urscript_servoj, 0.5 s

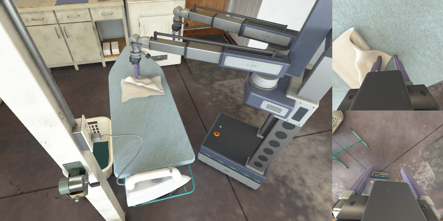R joints 0 180 163 0 -90 0, 793 -170 893, 0 0 -100, 0 -100 0, 80. L joints 14 171 188 -5 -91 8, 779 376 894, -3 8 -100, 37 -92 -8, 34. Torso joints 641. Camera 66 1171 1691, 35 -58 -74, -85 -53 1
servoj([-0.0005, 0.180, 0.163, 0.0003, -1.5709, 0.0005]) # right
rq_move(0) # right
servoj([0.2500, 0.171, 0.188, -0.0834, -1.5796, 0.1311]) # left
rq_move(145) # left
set_torso([0.641])

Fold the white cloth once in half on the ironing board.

servoj([-0.0007, 0.180, 0.163, 0.0000, -1.5717, 0.0006]) # right
servoj([0.2551, 0.171, 0.187, -0.0652, -1.5759, 0.1251]) # left
rq_move(173) # left
